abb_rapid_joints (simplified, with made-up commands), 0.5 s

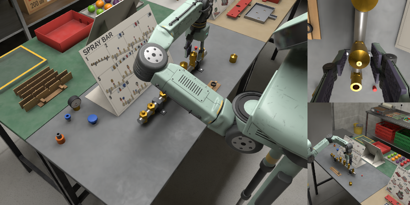R joints -13 111 80 102 -112 -95 -6, 579 -318 110, 0 -1 -100, 100 7 0, 43. Torso joints 621. Base. Camera 191 548 830, 38 -55 -75, -82 -58 0
MoveAbsJ [-13.1,110.7,79.9,102.4,-112.3,-94.6,-6.0], v10, fine, tool0;
g_MoveTo 42.7;
Set_torso [620.7];
Set_base [0.0,0.0,0.0];

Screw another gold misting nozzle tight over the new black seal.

MoveAbsJ [-13.0,111.3,80.3,102.2,-112.7,-94.1,-69.4], v10, fine, tool0;
Set_torso [619.8];
Set_base [0.1,-0.2,0.0];
